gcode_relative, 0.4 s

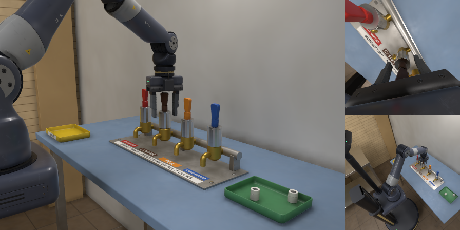R 586 120 127, -1 -1 -100, 97 -26 -1, 62. Base. Camera -41 -728 360, 60 77 -22, 79 -61 0

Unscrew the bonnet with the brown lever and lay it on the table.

G91 G1 X0.3 Y0.1 Z0.3 A0.0 B-0.2 C-39.3 S22.1
